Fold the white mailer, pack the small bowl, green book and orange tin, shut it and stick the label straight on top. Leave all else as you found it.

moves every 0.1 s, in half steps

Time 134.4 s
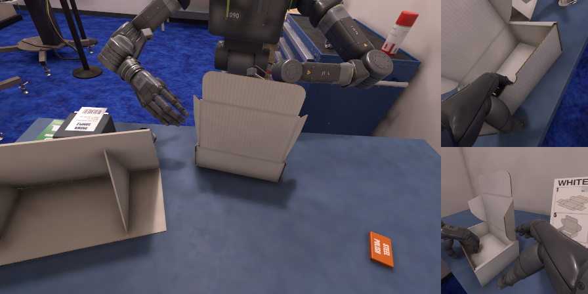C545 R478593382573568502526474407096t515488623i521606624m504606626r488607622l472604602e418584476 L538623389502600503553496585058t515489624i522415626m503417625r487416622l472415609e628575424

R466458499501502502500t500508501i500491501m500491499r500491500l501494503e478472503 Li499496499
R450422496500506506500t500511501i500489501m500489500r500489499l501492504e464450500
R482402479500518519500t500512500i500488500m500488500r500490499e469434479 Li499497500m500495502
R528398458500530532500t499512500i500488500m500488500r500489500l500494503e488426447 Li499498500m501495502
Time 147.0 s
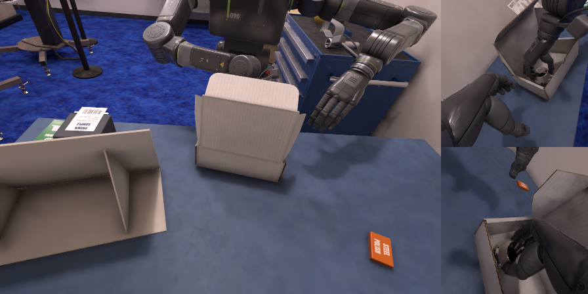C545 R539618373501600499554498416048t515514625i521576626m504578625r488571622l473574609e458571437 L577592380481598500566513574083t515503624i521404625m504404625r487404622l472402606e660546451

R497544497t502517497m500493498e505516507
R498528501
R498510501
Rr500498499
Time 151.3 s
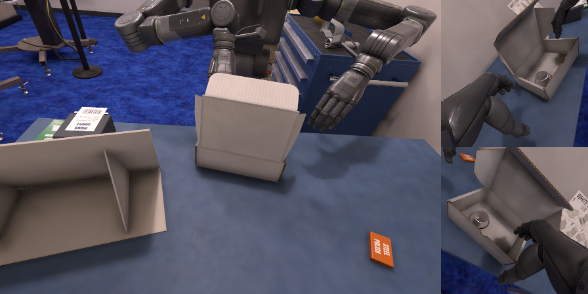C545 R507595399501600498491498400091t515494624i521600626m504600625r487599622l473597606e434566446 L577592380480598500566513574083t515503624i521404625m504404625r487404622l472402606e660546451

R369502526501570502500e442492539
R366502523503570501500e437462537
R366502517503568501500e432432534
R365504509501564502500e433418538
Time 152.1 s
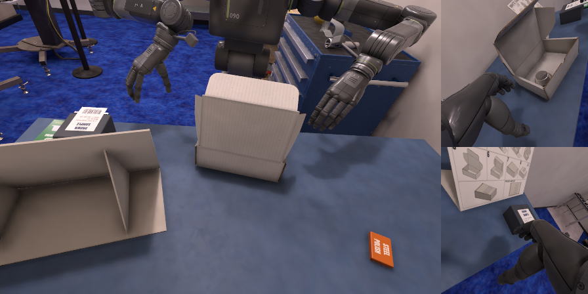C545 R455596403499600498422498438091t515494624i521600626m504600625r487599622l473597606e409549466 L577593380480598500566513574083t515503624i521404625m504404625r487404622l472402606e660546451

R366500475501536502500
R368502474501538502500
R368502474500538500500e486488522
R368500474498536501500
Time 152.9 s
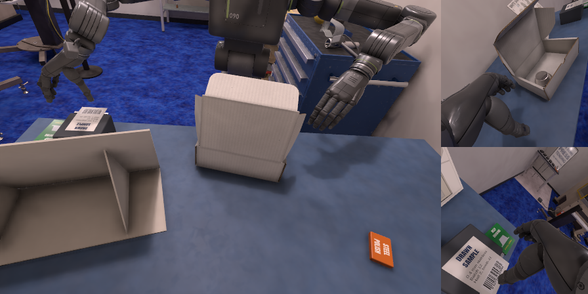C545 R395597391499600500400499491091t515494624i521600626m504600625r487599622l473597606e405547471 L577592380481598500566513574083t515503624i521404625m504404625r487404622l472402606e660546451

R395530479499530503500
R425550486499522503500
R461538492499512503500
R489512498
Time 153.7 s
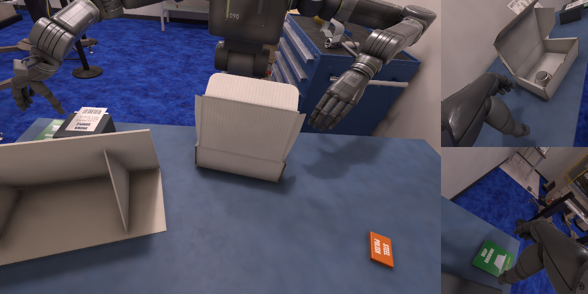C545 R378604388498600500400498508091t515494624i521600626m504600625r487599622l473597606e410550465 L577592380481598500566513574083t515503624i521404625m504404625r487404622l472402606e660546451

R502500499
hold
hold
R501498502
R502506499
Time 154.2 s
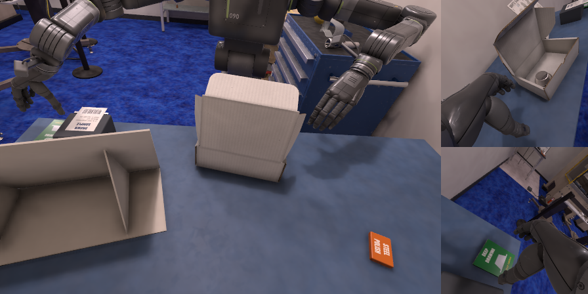C545 R378605387498600500400498508091t515494624i521600626m504600625r487599622l473597606e410550465 L577592380481598500566513574083t515503624i521404625m504404625r487404622l472402606e660546451

R504520499
R503540501
R501554502
R499560503
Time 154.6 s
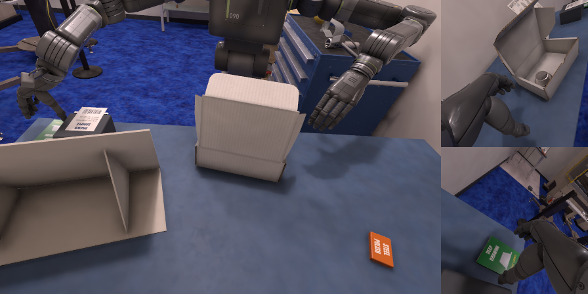C545 R379613387498600500400498508091t515494624i521600626m504600625r487599622l473597606e411554464 L577592380481598500566513574083t515503624i521404625m504404625r487404622l472402606e660546451

R501556502
R501546502
R500534500500500500500
R501522502
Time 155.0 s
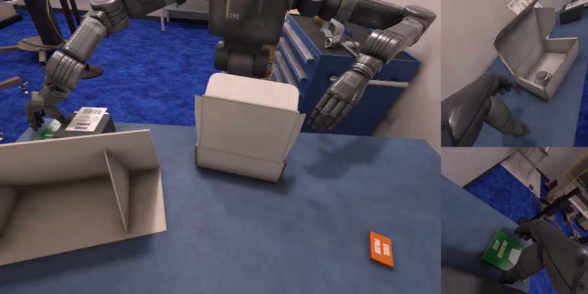C545 R379623387498600500400498508091t515494624i521600626m504600625r487599622l473597606e414559462 L577592380481598500566513574083t515503624i521404625m504404625r487404622l472402606e660546451

R501512502
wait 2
Rm501500500
Rt499501500
Rt499503500i500498500m500497500r500497500l500496502
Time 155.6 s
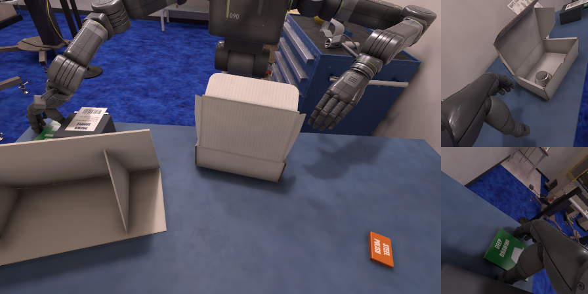C545 R379625387498600500400498508091t515494624i521600626m504600625r487599622l473597606e414560462 L577592380481598500566513574083t515503624i521404625m504404625r487404622l472402606e660546451

Rt500508500i500493500m500492500r500492500l500491503
Rt500512500i500490499m500488500r500488500l500490503
Rt500513500i500490499m500488500r500489500l500496501
Rt500503500i500501500m500499500r500496500l500501500
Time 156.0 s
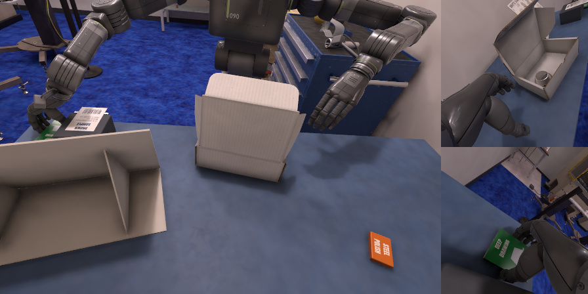C545 R379625387499600500400499508071t515502624i521589625m504588625r487587622l473588609e414560462 L577592380481598500566513574083t515503624i521404625m504404625r487404622l472402606e660546451

Rt500509501i500498501m500499500l500499500
Rt500516501i500494501m500497500r500498500l500499500
Rt501521500i500491500m500495500l500499500
hold
Rt501518499
Rt501519499m500495500r500497500l500499500
Rt500518499i500492500
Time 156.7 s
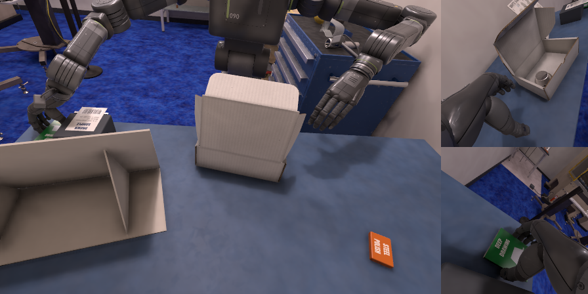C545 R379624387499600500400499508069t515504625i521589626m504589625r487588622l473587609e414560462 L577592380481598500566513574083t515503624i521404625m504404625r487404622l472402606e660546451

hold
hold
R497480503e494484502
R497456503
R498436501
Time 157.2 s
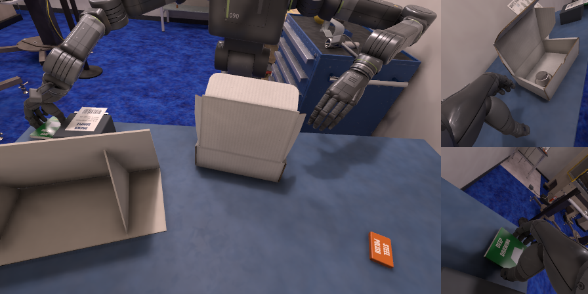C545 R379619387498600500400498508069t515505624i521589626m504589626r487587622l473586609e413557463 L577592380481598500566513574083t515503624i521404625m504404625r487404622l472402606e660546451

R506430504
R520412514500498500500
R543404525500494500500
R569414540500490500500
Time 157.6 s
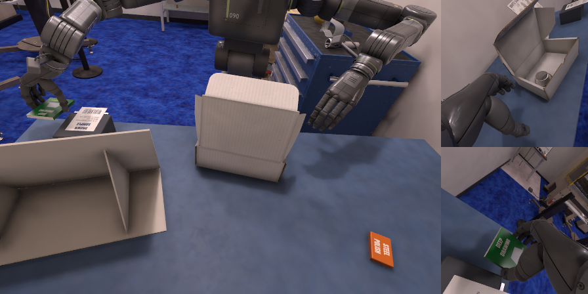C545 R385601390498600500400498505069t515505624i521589626m504589626r487587622l473586609e408551468 L577592380481598500566513574083t515503624i521404625m504404625r487404622l472402606e660546451

R592432551500486500500e470474547
R607448552502486499500e478478535
R614454547501482497500
R621464536501464497500
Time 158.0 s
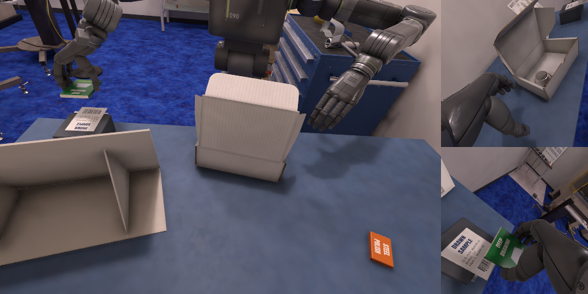C545 R405591399498600499400498495069t515505624i521589626m504589626r487587622l473586609e403546475 L577592380481598500566513574083t515503624i521404625m504404625r487404622l472402606e660546451

R621474524502444499500
R624484514502434499500
R626488509501430497500e504494492
R628490504501430497500e509494482
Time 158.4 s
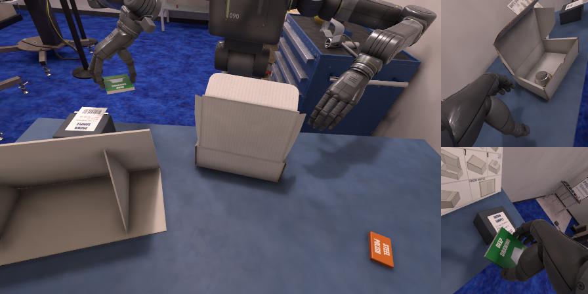C545 R434587403498600499415498447069t515505624i521589626m504589626r487587622l473586609e403546476 L577592380481598500566513574083t515503624i521404625m504404625r487404622l472402606e660546451

R628492502502432499500e510496475
R631496499502430499500e516500467
R628500498499434498500e524504460
R628504491499450498500e538508440
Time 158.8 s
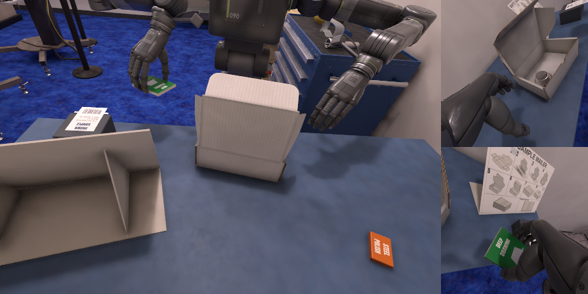C545 R461587402498600498450498414069t515505624i521589626m504589626r487587622l473586609e407546469 L577592380481598500566513574083t515503624i521404625m504404625r487404622l472402606e660546451

R627510487499468498500e554512424
R628514483499478498500e572512414
R624518480500482500500
R626520477500482500500
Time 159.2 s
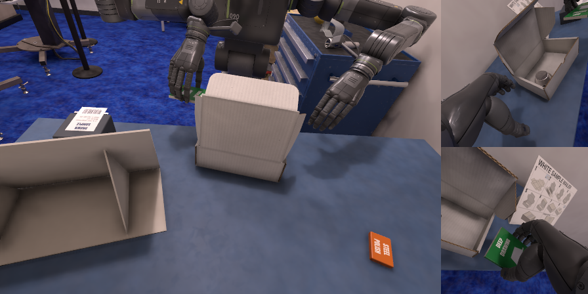C545 R488590398499600498465498406069t515505624i521589626m504589626r487586622l473586609e421548451 L577593380481598500566513574083t515503624i521404625m504404625r487404622l472402606e660546451

R626520477499482498500
R623522476499482498500e595512439
R613522471499484498500e590508449
R578528445499488498500e573510466
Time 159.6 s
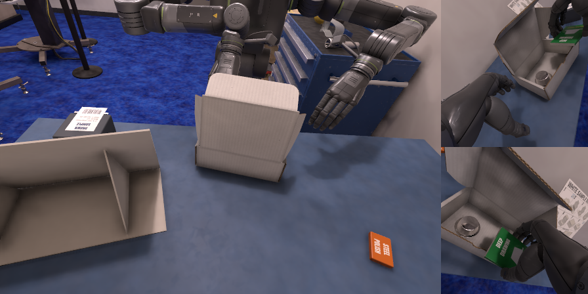C545 R514596391499600499477499403069t515505624i521589626m504589626r487586622l473586609e441551438 L578592380481598500566513574083t515503624i521404625m504404625r487404622l472402606e660546451

R536536422499492498500e548514481
R503548423t499517499i499491500m501494499r501497500
R488564443
R486572467
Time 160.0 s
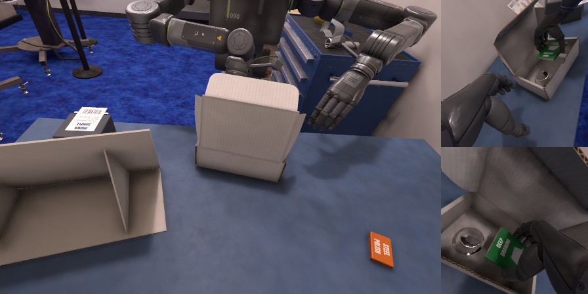C545 R516607377500600499479499402069t515505624i521589626m504589626r488585622l473586609e448556436 L577592380481598500566513574083t515503624i521404625m504404625r487404622l472402606e660546451

R490574482
R493568492e508530506
R494558496
R496540499
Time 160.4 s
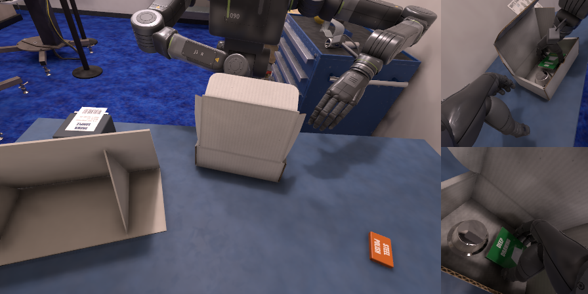C545 R515620374500600499479499402069t514505624i521589626m504589626r488584622l473586609e450563437 L577592380481598500566513574083t515503624i521404625m504404625r487404622l472402606e660546451

R496524501
R498510501t501517500m500493499
Rt502519499i500489500m499492499r500498500
Rl500499500
R497504503
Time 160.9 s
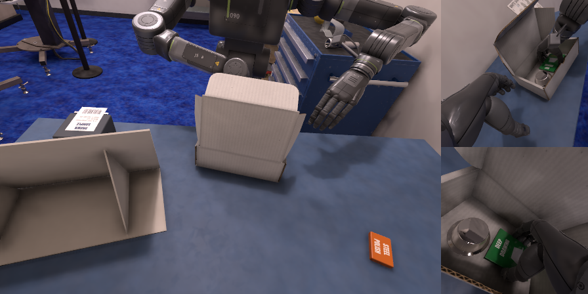C545 R515623374500600498479498402068t515505624i521588625m504588625r488584621l473586609e450564437 L577592380481598500566513574083t515503624i521404625m504404625r487404622l472402606e660546451

R498498501500500500500
hold
hold
hold
R499498503500500500500
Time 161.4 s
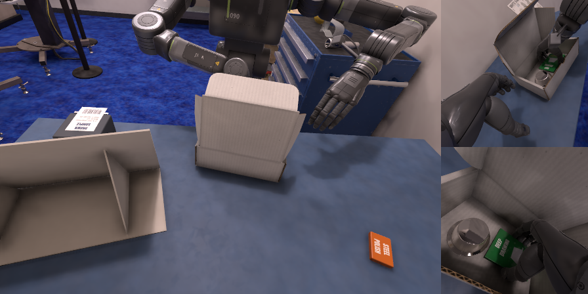C545 R515623374500600497479497402068t515506624i521588625m504588625r488584621l473585609e450564437 L577592380481598500566513574083t515503624i521404625m504404625r487404622l472402606e660546451

hold
hold
Rt500518499m501492500r500498500l500498500
hold
Rt500514499i500494500m500494500 L500500494499500498500t500502500i500497500m500498500r500497500l500498499
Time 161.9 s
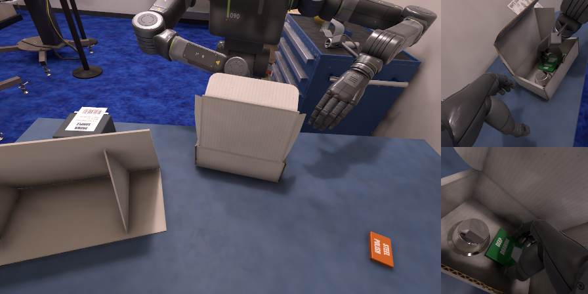C545 R515622374499600497479496402063t516509625i521585626m504587625r488581621l473583609e450564437 L578592380481598500566513574083t515503624i521404625m504404625r487404622l472402606e660546451

Rt500504500i500498500m500498500r500501500l500501500 L509506454495494491500t500508499i500492499m500492500r500491500l500494497
Rt500499500i500501500m500501500r500502500l500502500 L520512411492490482500
Rt500498500i500501500r500503500l500503500 L525514390490486478500i500496500
R497500499t500498500i500502500m500502500r500503500l500503500 L526514385490486476500
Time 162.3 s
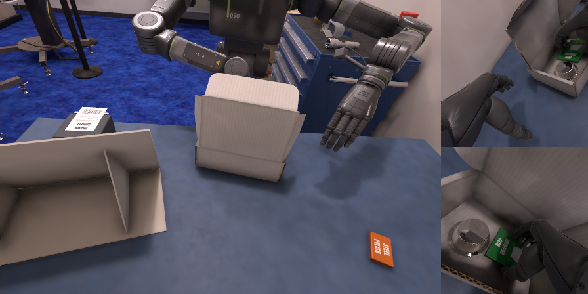C545 R515622374499600497479497402065t515506624i521586626m504587625r488584621l473586609e450564437 L582595361493600493561510578096t515510623i521396625m504396625r487395622l472397603e655552442

R496486501504500499500t500498500i500503500m500504500r500503500l501501500 L528516386490486476500
R495468504t500494500i500507500m500507500r500507500l500504499 L528516386488486477500
R498438505t500489500i500512500m500511500r500513500l500509497 L529514388488486477500
R500414511m500508500r500512500l499509497 L527514389488486477500e438510439
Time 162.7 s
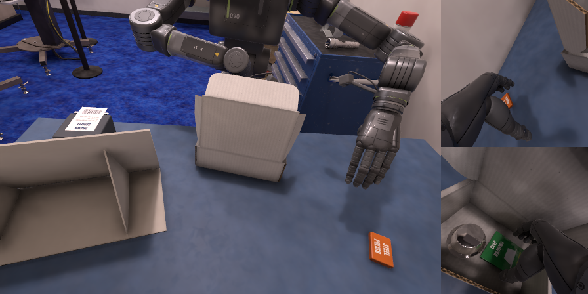C545 R515616374500600498479498402080t515500625i521594626m504595625r488592622l473591608e449561437 L588599339508599487556506583096t515511623i521396625m504396625r487395622l472397603e643558429

R501404516m500503500 L527514389487486475500
R504408528l499503499e493452492 L527514389487486475500
R507428563l500503499e487464498 L527514389488486477500
R501454595500498500500l500502499e475482507 L525518396488488477500
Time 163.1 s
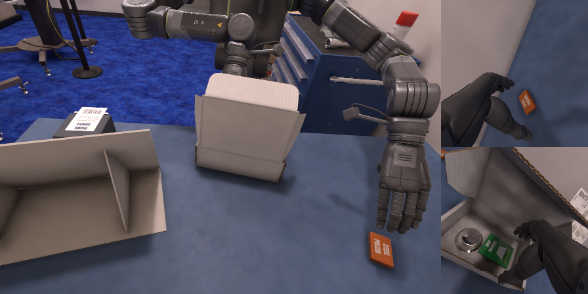C545 R516598381500600498479498402089t515495624i521599626m504599625r488599621l472598605e446552436 L595603315525595482548504588096t515511623i521396625m504396625r487395622l472397603e627559416

R466474597496480495500e423496535 L521540414489490481500
R421480578492458488500e368498578 L513562440491492486500
R390484562490448484500e337500621 L507548470493496492500
R377488549490446484500e344494648 L501518491
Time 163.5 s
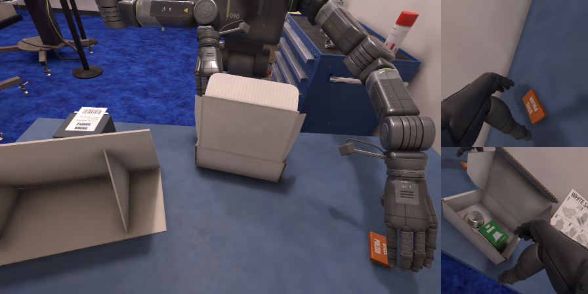C545 R500593399509599493508492401089t515495624i521599626m504599625r488599621l473597606e422552451 L598613301536591479543504590096t515511623i521396625m504396625r487395622l472397603e609560408

R374494527491452486500e375484652 L503500501
R381496505492460490500
R418498497495476493500
R465498497
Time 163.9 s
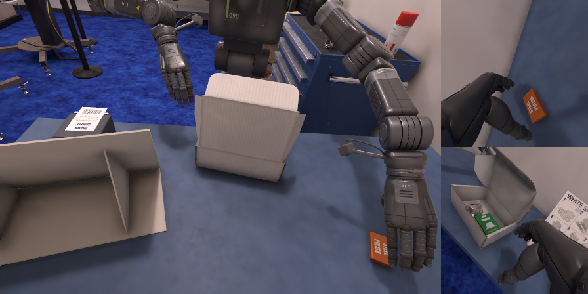C545 R480592401517598492531487406089t515495624i521599626m504599625r488599621l473597606e403548477 L599613301536591478543504590096t515511623i521396625m504396625r487395622l472397603e609560408

hold
hold
hold
hold
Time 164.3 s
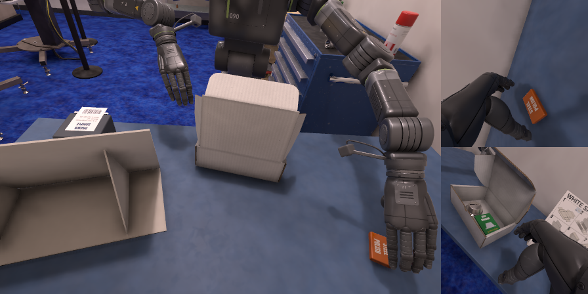C545 R480592400517598492530487406089t515495624i521599626m504599625r488599621l473597606e402548478 L599613301536591478543504590096t515511623i521396625m504396625r487395622l472397603e609560408

R499498504
R498498505 L501494504
hold
hold
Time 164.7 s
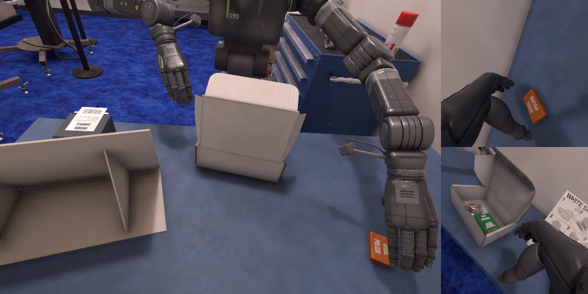C545 R479592401517598492530487406089t515495624i521599626m504599625r488599621l473597606e402548478 L599613301536591478543504590096t515511623i521396625m504396625r487395622l472397603e609560408

hold
L501524502t500492501i500503500m500504500r500503500l500503502
L503548503t500487501i500509500m500509500r500509500l500507504
L501550504t500485501i500512500m500512500r500511500l500509504
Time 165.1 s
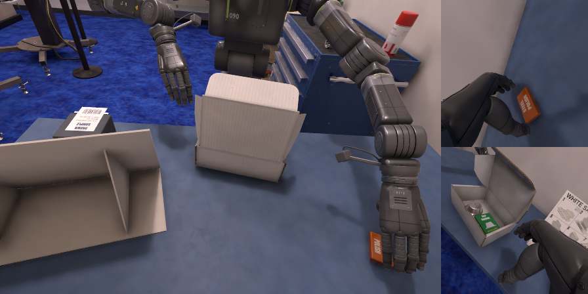C545 R479592401517598492530487406089t515495624i521599626m504599625r488599621l473597606e402548478 L599618301536591479543504590087t515503624i521401625m504400625r487399622l472400605e607562408

L501534502t500488500i500512500m500512500r500511500l500509504
L501522502t500495500i500512500m500512500r500511500l500507503
L499512503t500494500i500505500m500505500r500510500l500509502
Lt500499500i500499500m500505500r500505500
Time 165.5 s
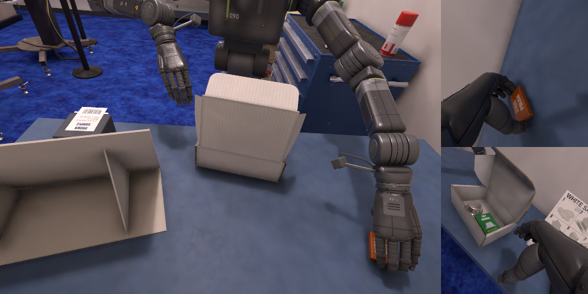C545 R479592401517598492530487406089t515495624i521599626m504599625r488599621l473597606e402548478 L599624301536591478543505590065t514494624i520412625m504414625r487415622l472414610e604564408

Lt501493500i500503500m500500499r500504500l500504500
Lt502486500i500508501m500502500
Lt502481499i500511500m500503500
L501500502m500504500
Li500511500m500505500l500501500
hold
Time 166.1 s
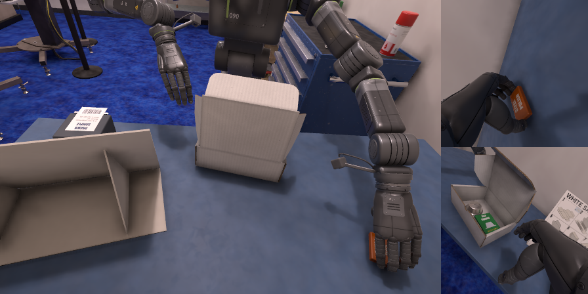C545 R479592401517598492530487406089t515495624i521599626m504599625r488599621l473597606e402548478 L599624301536591478543505590063t514492624i521412625m504415625r487418622l472416609e604564408

Li500512500
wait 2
L501478504
L499450504
L497414510500502500500
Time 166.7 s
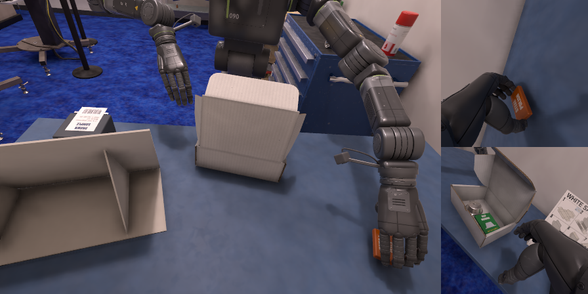C545 R479593401517598492530487406089t515495624i521599626m504599625r488599621l473597606e402548478 L599620301536591478543504590063t515492624i521412625m504416625r487418622l472417609e607563409

L491398524500506500500
L486414551500512500500e581478527
L478442576500518500500e590488539
L472460595502522499500e589492547
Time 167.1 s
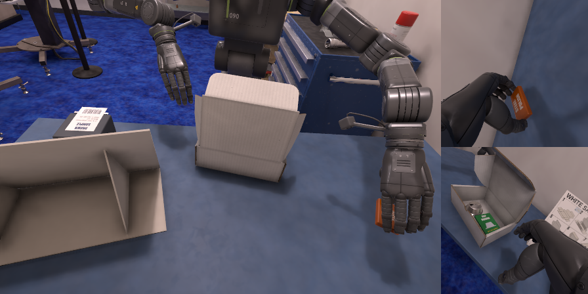C545 R479592401517598492530487406089t515495624i521599626m504599625r488599621l473597606e402548478 L596602313534590474552505585063t515491624i521412626m504416626r487418622l472417609e624559414

L465460607502526499500
L461456619503528501500
L460460628503526501500
L458464629503520501500
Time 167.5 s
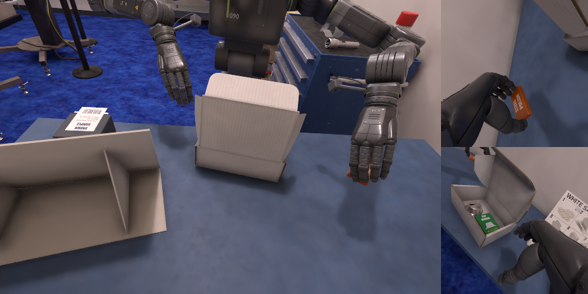C545 R480592401517598492530487406089t515495624i521599626m504599625r488599621l473597606e402548478 L588594338529590468567505574063t515491624i521412625m504416626r487418622l472417609e641556426

L458470629503512501500
L458476629
L454480630
L447484627502500499500
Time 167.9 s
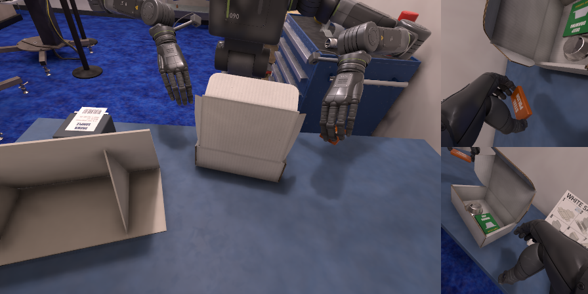C545 R480592401517598492530487406089t515495624i521599626m504599625r488599621l473597606e402548478 L578589364527590467570505572063t515491624i521412625m504416626r487418622l472417609e650553435

L431490617502506499500e496498495
L412496601502516499500
L394502577502534499500
L381508559502546499500
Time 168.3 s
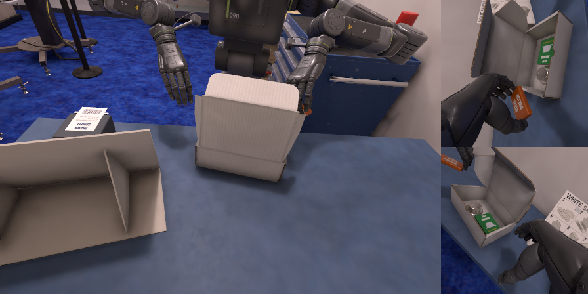C545 R479592401517598492530487406089t515495624i521599626m504599625r488599621l473597606e402548478 L559589384522590463581504559063t515491624i521412626m504416626r487418622l472417609e646556431

L375510542503550501500
L369512531501550502500e422528440
L369514525500550500500e416524442
L377516513500544500500e417520451
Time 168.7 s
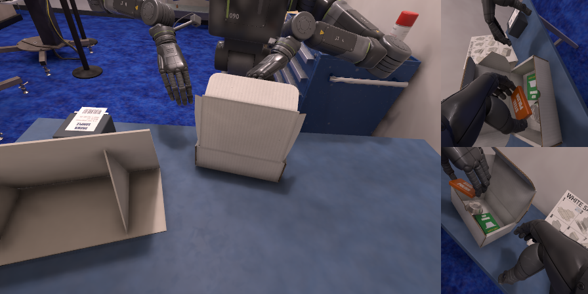C545 R479592401517598492530487406089t515495624i521599626m504599625r488599621l473597606e402548478 L531592390508591459596503526063t515491624i521412626m504416626r487418622l472417609e630562419

L400522480501534502500
L427532447501524502500
L457550432
L481566439i498512499m501503499
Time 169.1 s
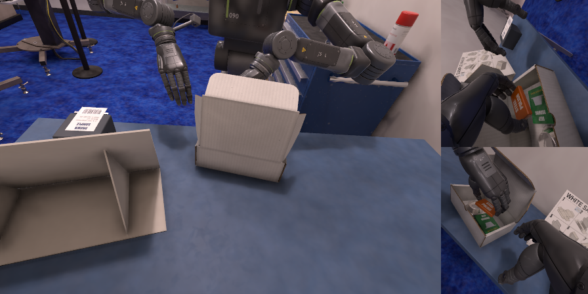C545 R479592401517598492530487406089t515495624i521599626m504599625r488599621l473597606e402548478 L517599381502591458599503512063t515491624i521412626m504416626r487418622l472417609e616565413

L495576461
L502576480
L503572490498500501500
L502558495
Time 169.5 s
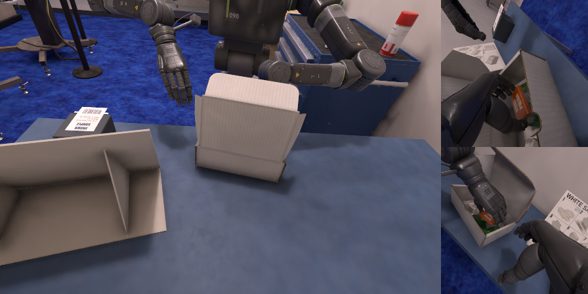C545 R479592401517598492530487406089t515495624i521599626m504599625r488599621l473597606e402548478 L516615375502591458599504512063t515491624i520412625m504416625r487418622l472417609e614572415

L501540497
L502524499
hold
L503502501
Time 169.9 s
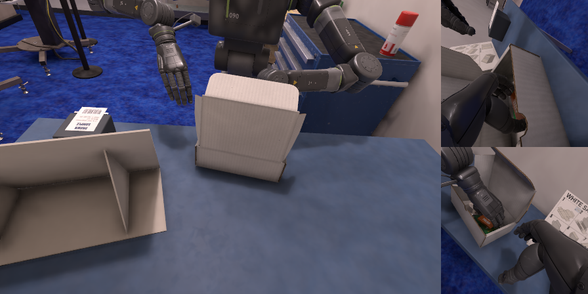C545 R479592401517598492530487406089t515495624i521599626m504599625r488599621l473597606e402548478 L516621374501591458599504512063t515492625i520412625m504416625r487418622l472417609e614575416

hold
hold
Lt500489499i500508500m501502500
Lt500497500i500502500m500501500
Lt500501500i500499500m500499500r500499500l500499500
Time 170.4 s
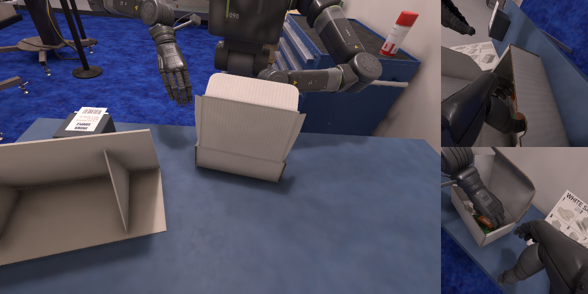C545 R479592401517598492530487406089t515495624i521599626m504599625r488599621l473597606e402548478 L516621374501591458599504512064t515492624i520411625m504415624r487418622l472417609e614575417

Lt500501500i500499500m500498500r500498500l500498500
Lt500502500i500498500m500497500r500497500l500497500
Lt500502500i500498500m500496500r500497500l500497500
Lt500507500i500494500m500491501r500491500l500492498
Lt500510500i500492500m500487501r500487500l500489497
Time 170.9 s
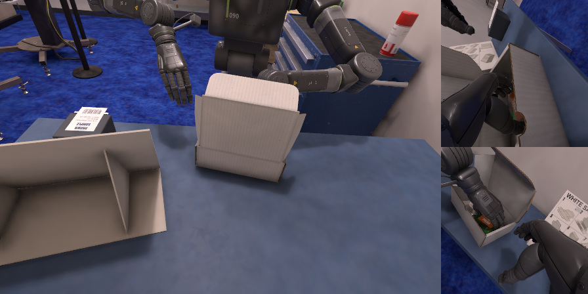C545 R479592401517598492530487406089t515495624i521599626m504599625r488599621l473597606e402548478 L516621374502591458599504512076t515498625i521405625m504408625r487410622l472409608e614575417

Lt500508500i500496500
Lm500497500l500496498
Lm500501500
hold
L501492502
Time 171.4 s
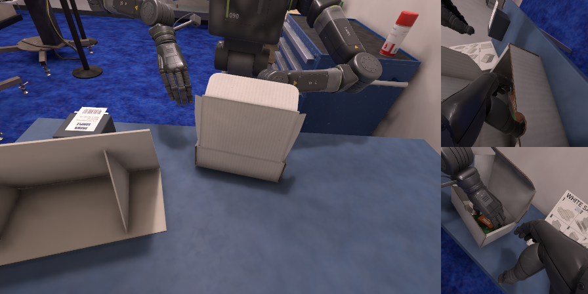C545 R479592401517598492530487406089t515495624i521599626m504599625r488599621l473597606e402548478 L516621374502591458599504512087t515504624i521403625m504402625r487402622l473405607e614575417

L501474502
L501450504
L502422506
L503408509
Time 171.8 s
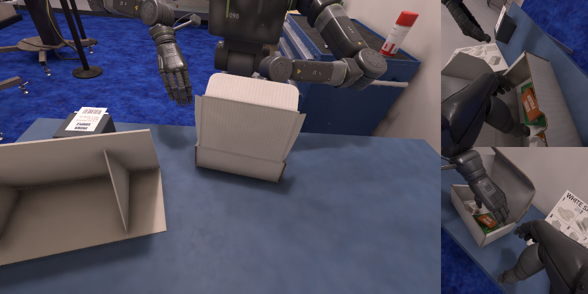C545 R479592401517598492530487406089t515495624i521599626m504599625r488599621l473597606e402548478 L516609375501591458599504512087t515504624i521403625m504402625r487402622l473405607e615571415

L505402521e509452482
L511412543
L517434579
L521460596
